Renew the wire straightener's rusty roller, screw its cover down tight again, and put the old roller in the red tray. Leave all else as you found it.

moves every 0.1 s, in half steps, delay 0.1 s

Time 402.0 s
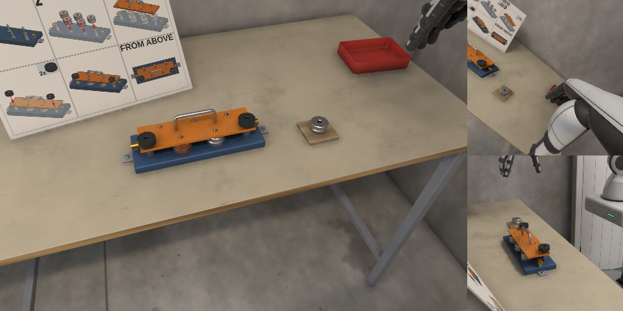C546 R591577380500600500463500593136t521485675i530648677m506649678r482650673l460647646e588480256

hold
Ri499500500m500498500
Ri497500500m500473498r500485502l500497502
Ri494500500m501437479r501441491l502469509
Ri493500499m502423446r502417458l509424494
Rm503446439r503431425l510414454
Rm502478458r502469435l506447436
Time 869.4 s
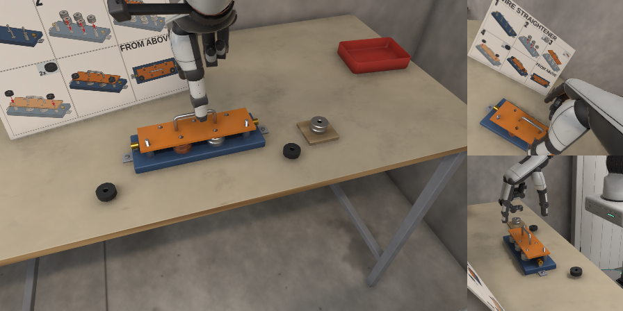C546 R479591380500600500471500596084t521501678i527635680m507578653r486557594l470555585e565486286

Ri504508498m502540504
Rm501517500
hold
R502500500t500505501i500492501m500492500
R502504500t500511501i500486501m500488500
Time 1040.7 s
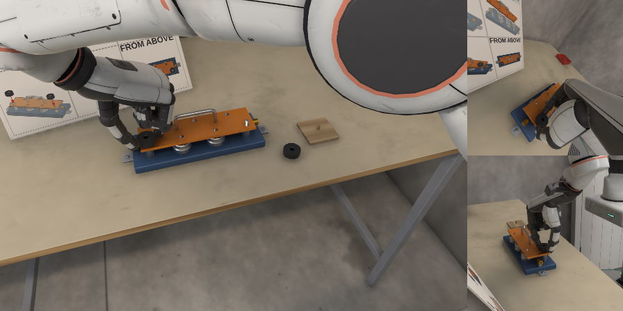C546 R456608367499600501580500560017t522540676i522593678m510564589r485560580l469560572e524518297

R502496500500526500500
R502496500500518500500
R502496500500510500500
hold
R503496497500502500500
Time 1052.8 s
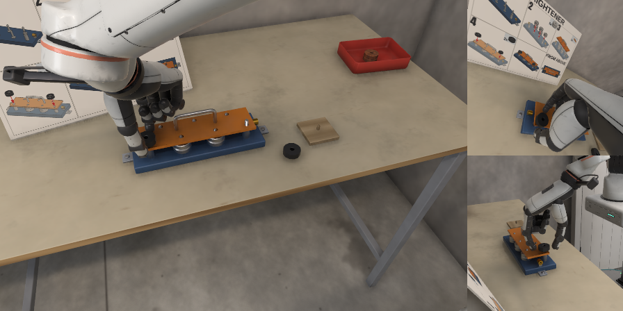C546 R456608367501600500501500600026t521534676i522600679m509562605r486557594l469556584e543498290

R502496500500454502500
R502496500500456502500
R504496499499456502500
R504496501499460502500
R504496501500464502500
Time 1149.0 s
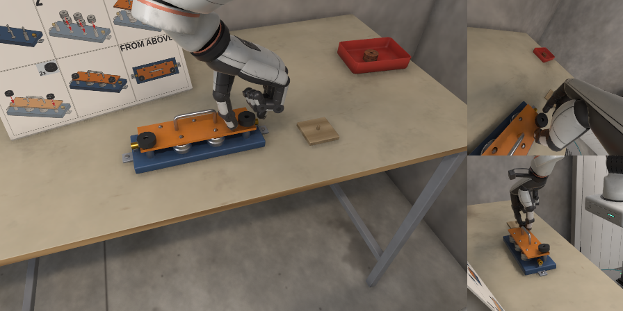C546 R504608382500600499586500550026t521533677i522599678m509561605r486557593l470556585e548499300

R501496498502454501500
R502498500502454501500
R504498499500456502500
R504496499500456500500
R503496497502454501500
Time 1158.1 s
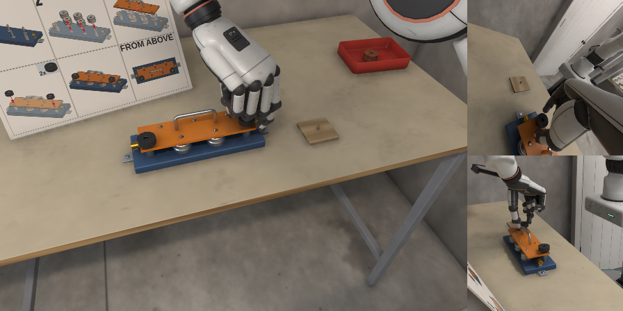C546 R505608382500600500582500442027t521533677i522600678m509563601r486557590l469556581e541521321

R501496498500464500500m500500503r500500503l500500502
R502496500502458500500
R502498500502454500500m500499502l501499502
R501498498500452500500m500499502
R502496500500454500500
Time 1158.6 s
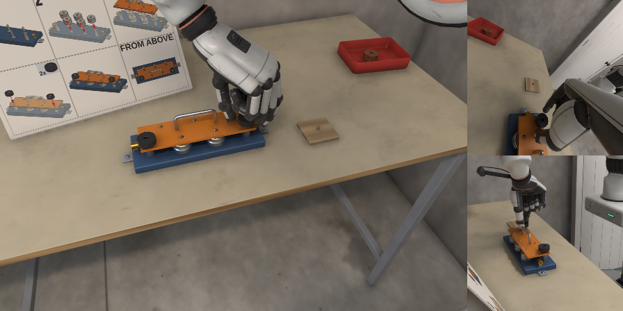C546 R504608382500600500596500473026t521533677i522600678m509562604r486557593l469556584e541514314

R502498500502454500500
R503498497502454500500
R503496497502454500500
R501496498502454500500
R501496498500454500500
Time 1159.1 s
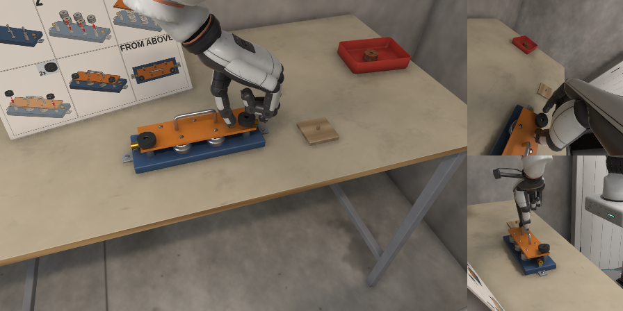C546 R504608382500600500598500521026t521533677i522600678m509562605r486557593l470555585e544505306

R502498500500454500500
R502496500502454501500
R501498498502454501500
R503496497500454502500
R504498499500454500500
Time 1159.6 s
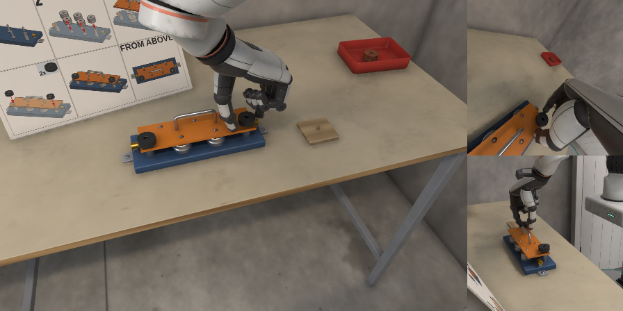C546 R504608381500600499579500561026t521533677i522600678m509562605r486557593l470555585e550497298

R504496499502454501500
R504496499502454501500
R504496499500454502500
R502498500500454502500
R504496499500456502500
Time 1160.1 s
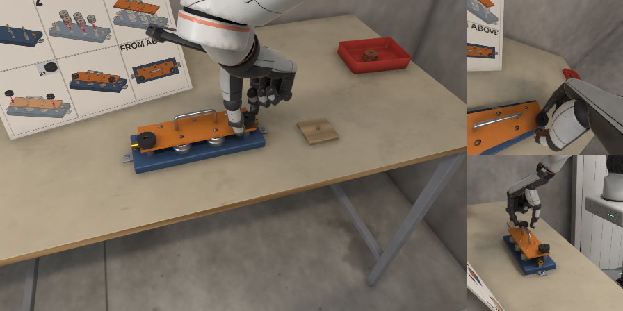C546 R504608381500600499544501590026t521533677i522600678m509562605r486557593l470555585e559490291

R504496499500454502500
R504496499502454501500
R504496499502456501500
R504496501500454502500
R502496501500456502500
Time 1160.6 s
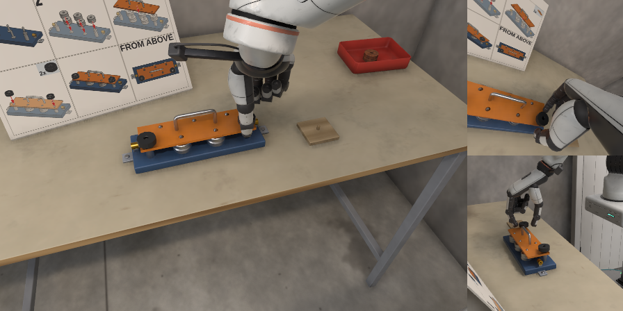C546 R504608381501600500506500600026t521533677i522600678m509562605r486557593l470555585e567486286

R504496501500462502500
R504496499500470502500
R502496501500480502500
R502498501500490502500
hold
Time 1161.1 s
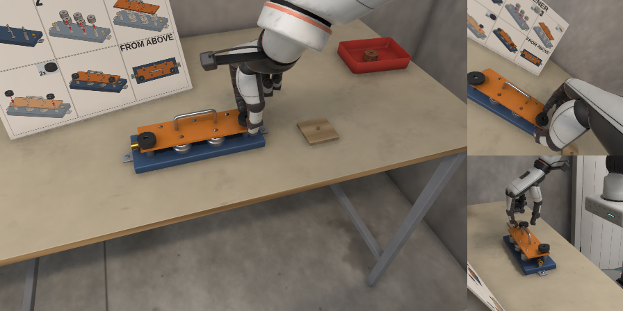C546 R505607381500600500473500596026t521533677i522600678m509562605r486557593l470555585e572484285

hold
hold
Rt501506500i500496501
Rt501512500i500490501
Rt500512500i500488500
Rt500501499i500497499
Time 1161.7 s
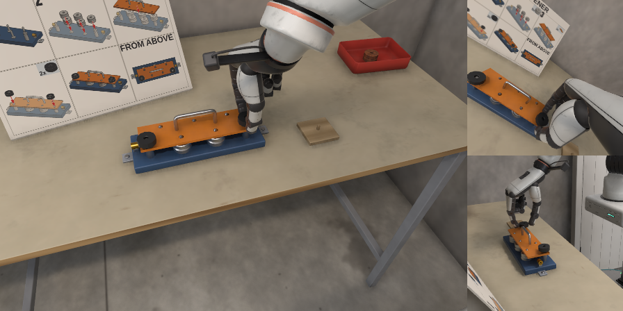C546 R505607381500600500472500596016t522541677i521595679m509562605r486557593l470555585e572484285

Rt500502499i501495498m500500498r499500499l500500499
Rt501506497i502491497m500499495r500500496l500500496
Rt501508498i501490497m500499495l501500496
Rt501509498i501489498m500500495r500500496l501501496
Rm500500495r500500496l501501496
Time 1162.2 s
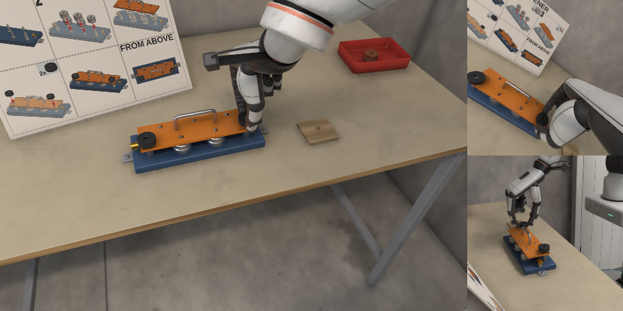C546 R505608381500600500473500596014t522542676i522593678m509561601r486557590l470555581e572484285

Rr500500496
Ri501490497m500500496r500501496l500501497
R501498498498502500500m500500496r499501496l500501497
R501498498498506500500
R503498497500512500500m500501496r499501497l500501497
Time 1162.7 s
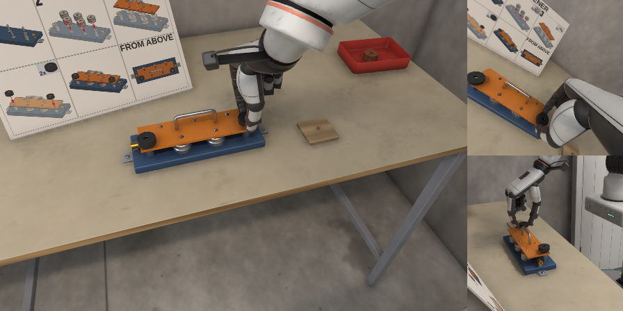C546 R505608381500600500474500596014t521542676i522593678m509561594r486557583l470557575e572484285

R504498499500520500500
R502498500500528500500
R501498498500534500500m500502498r500502498l500501499
R501498498502536500500
R504498499500538498500
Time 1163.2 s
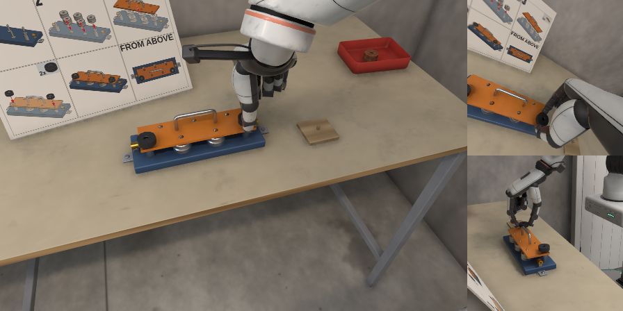C546 R505608381499600500493500600015t522542676i521594678m509563590r486559581l469559573e570485286

R504498499500538498500r500502499
R501498498500536498500
R501498498500536498500
R501498498500536498500
R503498497500536500500
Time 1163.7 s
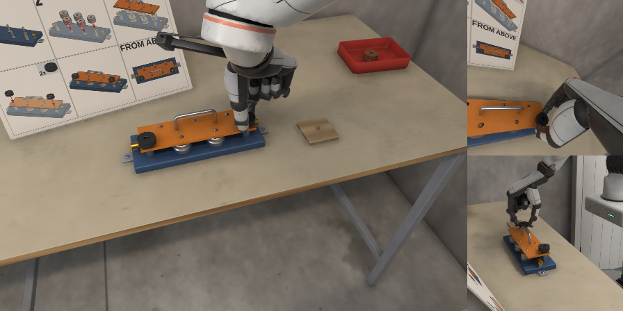C546 R504608381499600500532500595015t522542676i522593678m509564589r486561579l469559573e564487288

R504498499500536500500
R504498499500536498500
R501498498500536498500
R501498498500536498500
R504498499500536500500
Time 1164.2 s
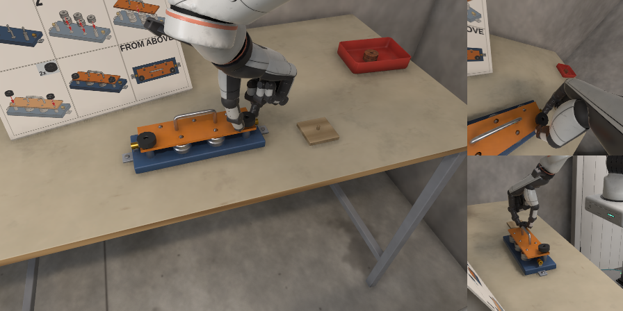C546 R504608381500600500563500578015t522542676i522593678m509564589r486561579l469559573e557491293

R504498499500534500500
R504498499498536500500
R504498499498536499500
R504498499500536498500
R504498499500536500500
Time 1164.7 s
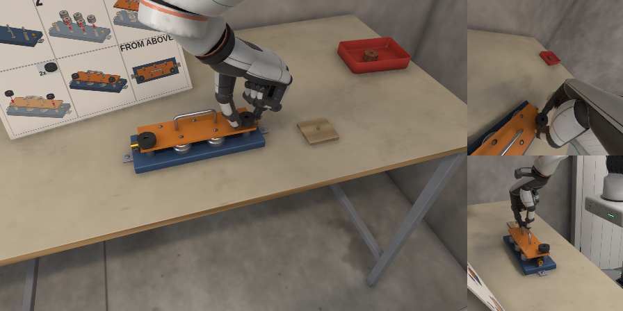C546 R504608381500600500585500553016t523541676i522593678m509564589r486561579l469559573e550497298

R504498499500536500500
R504498499498536500500t499509498
R504498499498536499500
R504498499500536498500
R504498499500536500500
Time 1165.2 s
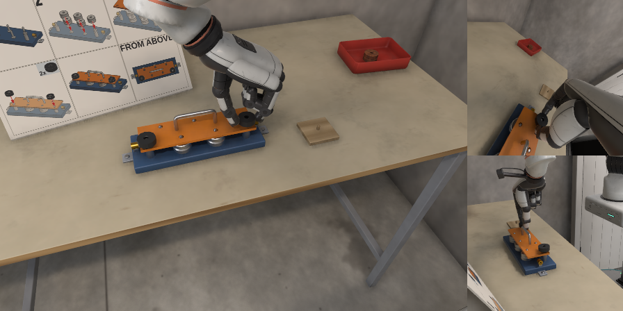C546 R504608382500600500598500520016t522541677i522592678m509564589r486561579l469559573e545504304

R504498499500536500500
R504500499498536500500
R504498499498536500500
R504498499500536500500
R504498499500536500500
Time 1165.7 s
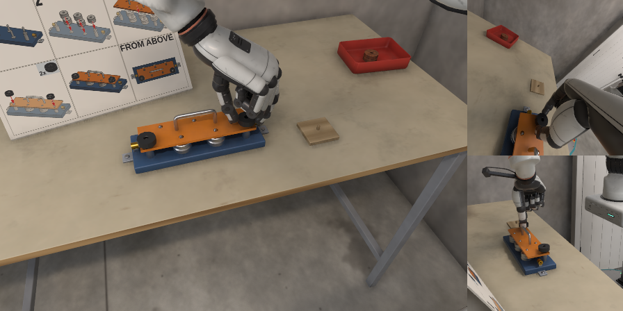C546 R504608382500600500599500486016t521540677i522592678m509564589r486561579l469559573e541511311

R503498497500536500500
R503498497498536500500
R504498499498536500500i501493498
R504498499500534500500
R503498497500530500500
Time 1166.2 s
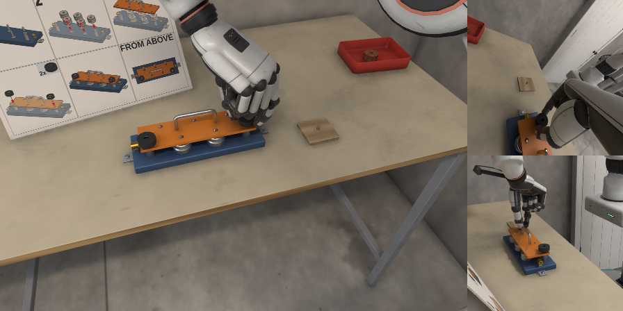C546 R504608382500600500588500453016t521540677i522591677m509564589r486561579l469559573e540518317

R503498497498524500500
R504498499499516502500
R506498499500508502500
hold
hold
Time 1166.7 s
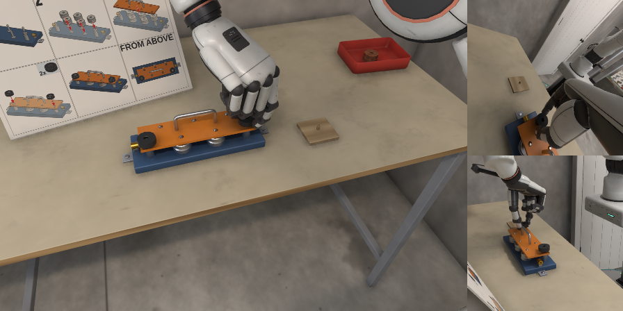C546 R504608382500600500579500439017t521540677i522591677m509564589r486561579l469559573e541521321

R502498500500500500500
Rt502511497i500494499
Rt502512497
hold
hold
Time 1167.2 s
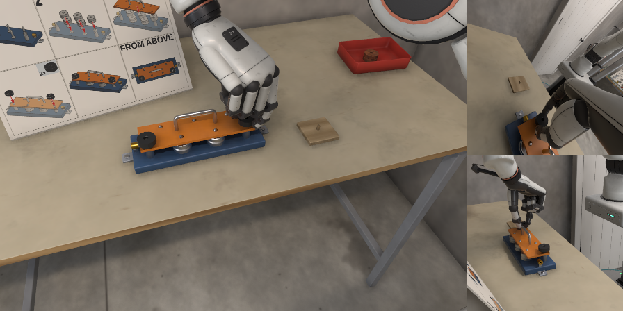C546 R504608382500600500579500439016t521541676i521592678m509564589r486561579l469559573e541521321

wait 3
Rt502510498
Rt501505499i501497499
Rt499500500i500501500
Rt500499500
Rt500499500i500502500
R502498500t500498500i500502500
Rt500497500i500504500
Rt500495500i500505500m500498507r500499502l500500503
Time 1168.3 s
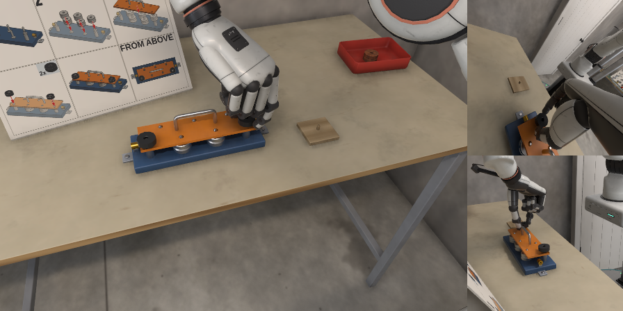C546 R504608382500600500579500439020t521538677i522594678m509564589r486561579l469559573e541521321

Rm500499508r500497509l500499505
Rm500499508r500498506l501498505
Rm499500508r500496506l501497508
R504498499500496500500m499499507r500497505l501498506
R504498499500492500500m500499505l501498504
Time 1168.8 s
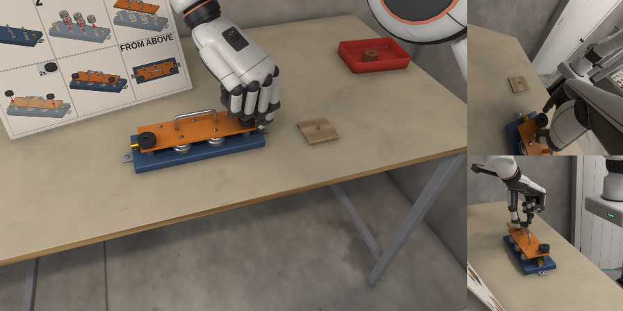C546 R504608382500600500579500439026t521533677i522600678m509562600r486557588l469556581e541521321

R503498497500482500500m500500503r500500503l501500502
R503496497500472500500m500500502r500501502
R503496497500464500500r500501502l500500501
R504498499500458500500r500501502
R502498500500454500500m500501501
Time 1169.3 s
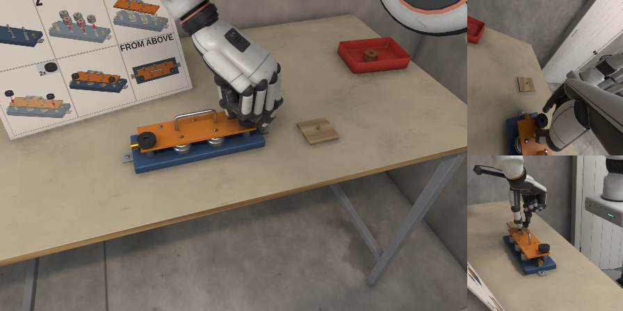C546 R505608382500600500592500460026t521533677i522600678m509561605r486556593l470556584e540518317

R501496498500452500500
R502496500502452500500
R502498500502454500500
R502498500502454500500
R504498499502454500500
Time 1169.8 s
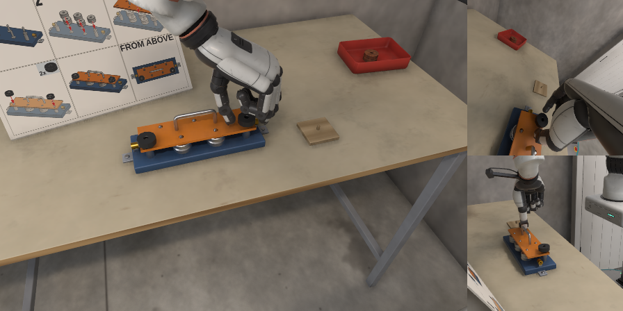C546 R504608382500600500600500504026t521533677i522600678m509562605r486557594l469555584e542509309

R503496497500454500500
R501496498500454500500
R502496500502454501500
R502496500502456501500
R502496500502454500500
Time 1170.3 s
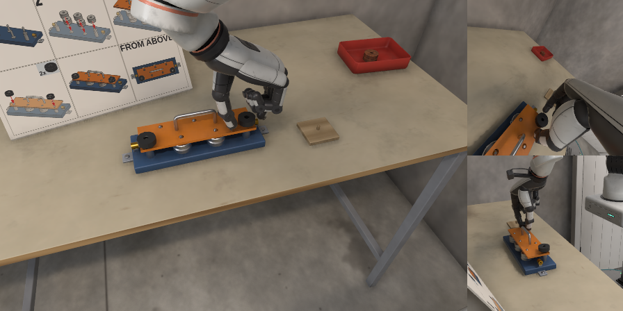C546 R504608382500600500588500547026t521533677i522600678m509562605r486557594l469555584e547500301

R502496500502454500500
R503498497500456502500
R503496497500454502500
R504496499500454502500
R504496499500454502500
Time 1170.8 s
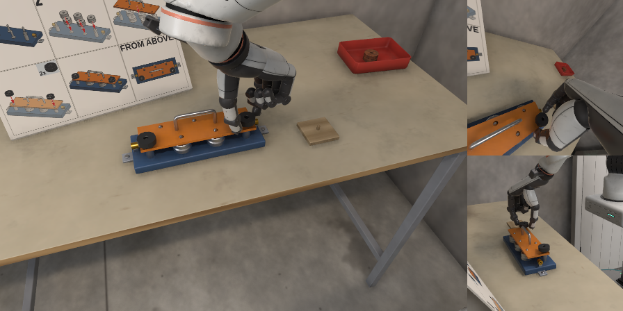C546 R504608381500600499559500581026t521533677i522600678m509562605r486557594l469555584e555492294

R504498499502454501500
R503498497502454501500
R503496497500456502500
R504496499500454502500
R502496501500454502500
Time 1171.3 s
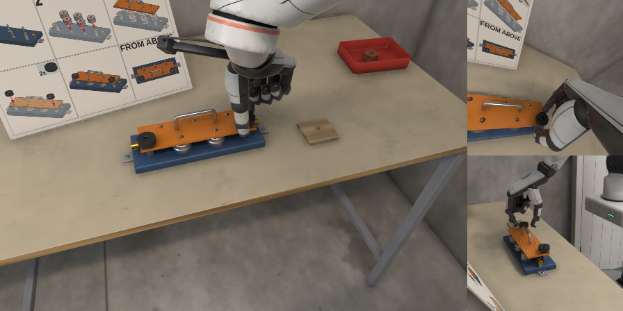C546 R504608381500600500518500598026t521533677i522600678m509562605r486557594l469555584e564487288

R504496501500454502500
R504496499500458502500
R504498499500462502500
R502498501500472502500
R502496501500482502500
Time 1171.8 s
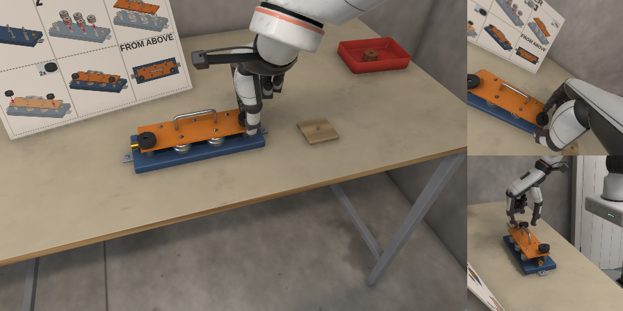C546 R505608380501600500479500598026t521533677i522600678m509562605r486557594l469555584e571485285

R504496501500490502500
hold
hold
Rt500501500i499501500
Rt500507500i499495500
Rt500512500i500489500
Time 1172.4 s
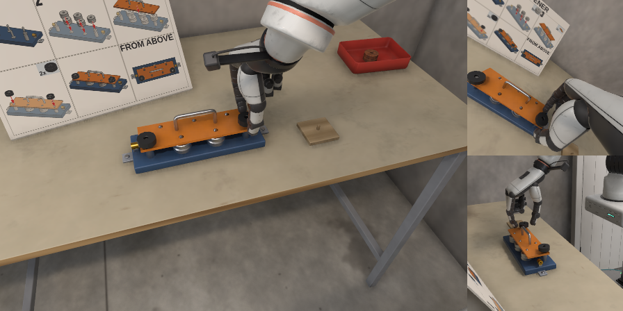C546 R505607381500600500472500596026t521533677i522600678m509562605r486557594l469555584e572484285

Rt500512500i500488500
Rt500502500i500495500
Rt501502499i501497499m500500499r500500499
Rt501506497i502493497m500500496r500501496l501501497
Rt501509497i501491497m500499495r500500496l501501496
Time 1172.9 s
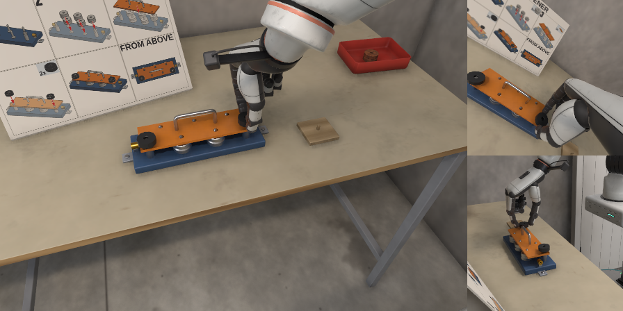C546 R505607381500600500473500596016t521541677i522595679m509562605r486557593l469555584e572484285

Rm500500495r500500496
Ri501490498m500500495r500500496l501501496
Rm500500496r500500496
Rm500500496r500501496l501501497
Rm500500496r499501496l500501497
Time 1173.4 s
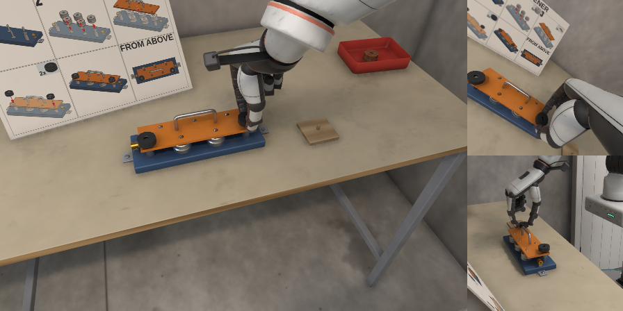C546 R505608381500600500472500596015t521542676i522594678m509562597r486557586l470557578e572484285

Rm500500496r499501496l500501497
Rm500500496r499501496l500501497
Rm500501496l500501497
R501498496
Rm500502498r500502499
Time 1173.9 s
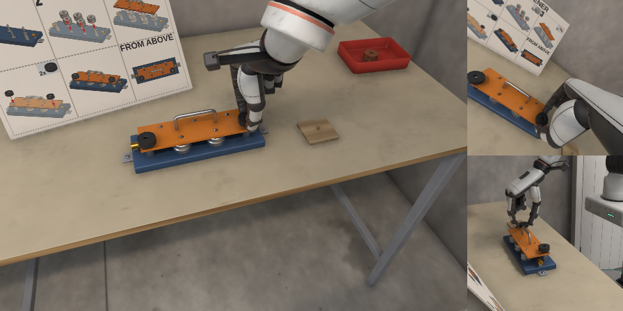C546 R505608381500600500473500596015t521542676i522594678m509563590r486558581l469559573e572484285

hold
hold
R501498498498504500500r499502499
R501498498498510500500
R501498498500516500500
R501498498500524500500
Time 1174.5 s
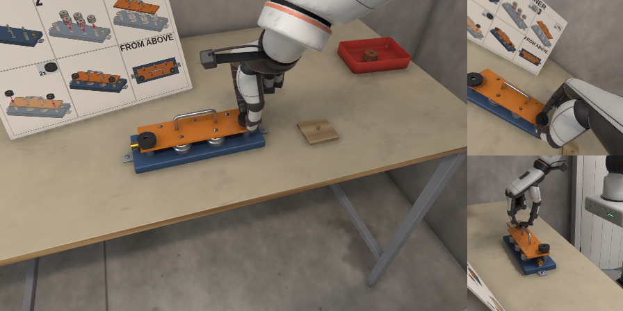C546 R505608381499600499476500597016t521542676i522594678m509564589r485561580l469559572e572484285

R501498498500530500500
R501498498500536500500
R501498496500536498500
R501498496500538498500
R501498498500538498500
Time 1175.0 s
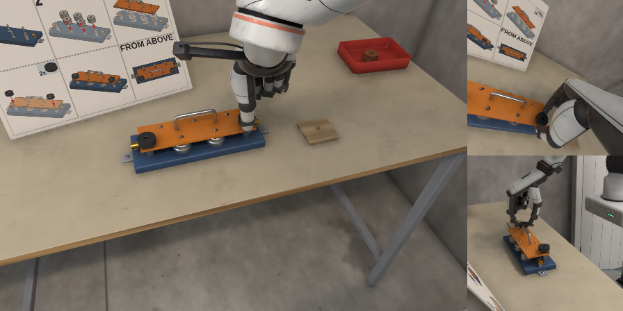C546 R505608381499600500508500600016t521543676i522595678m509564589r485561580l469559572e568485286

R503496497500536498500
R503498497500536500500
R501498498500538500500
R501496498500536498500
R501496498500536498500
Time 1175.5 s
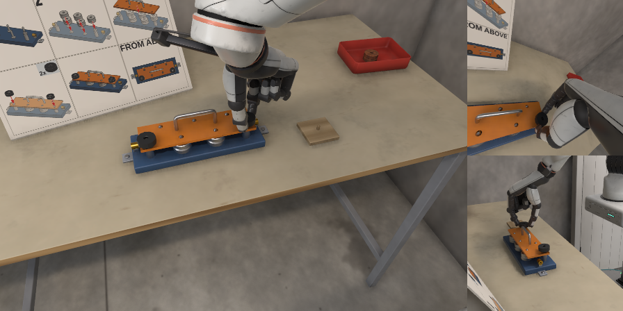C546 R504608381499600500542500591016t522542676i522594678m509564589r485561580l469559572e562488289

R501496498500536500500
R504498499498536500500
R502498500498536499500
R501498498500536498500
R501498498500536500500
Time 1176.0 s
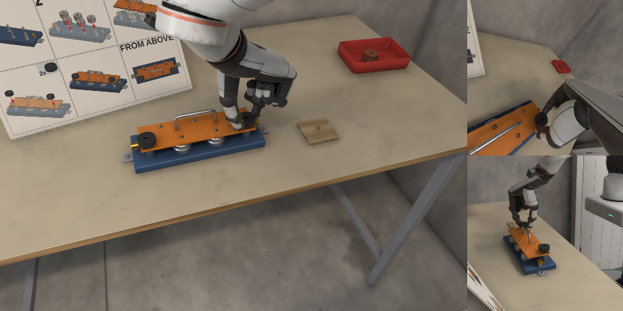C546 R504607381499600500568500574016t522542676i522594678m509564589r485561580l469559572e555493294

R503498497498536500500
R504498499498536500500
R502498500500534498500
R503498497500534498500
R504498499498536500500
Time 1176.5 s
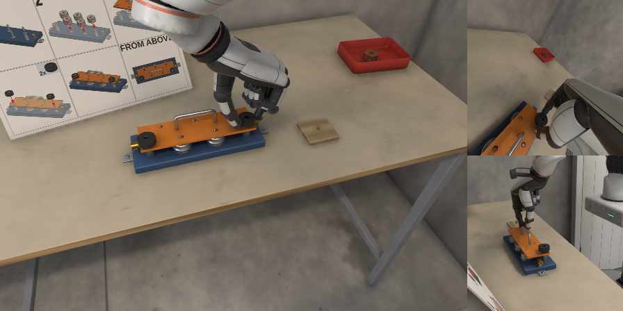C546 R504608381500600501590500544016t522542676i522593678m509564589r485561580l469559572e548499300

R504498499498538500500
R502498500500536500500
R502498500500536500500
R504498499498536500500
R504498499498536500500
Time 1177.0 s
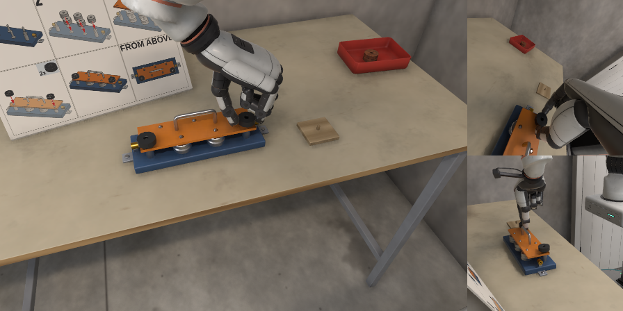C546 R504608381500600500600500510016t522541676i522593678m509564589r485561580l469559572e543506306

R504498499500536500500
R504498499500536500500
R504498499500536500500
R504498499498536500500
R504498499498536500500
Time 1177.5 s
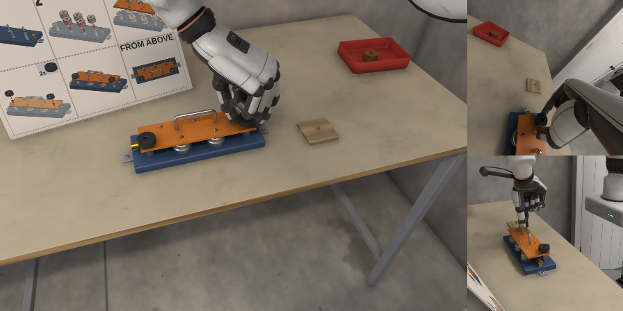C546 R504608382500600500597500475017t521540676i522592678m509564589r485561580l469559572e541513313

R504498499500536500500
R504498499500536500500
R504498499500532502500
R506498499500526502500
R506498499498520500500t503511498i500493498
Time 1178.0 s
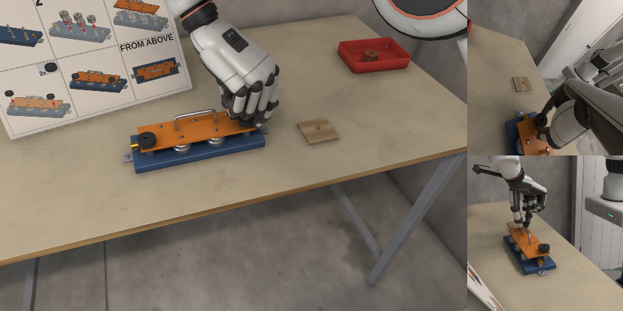C546 R504608382500600501584500446017t521540676i522592678m509564589r485561580l469559572e540519319

R504496499498512500500
hold
R506498499
hold
hold
R502498500500500500500
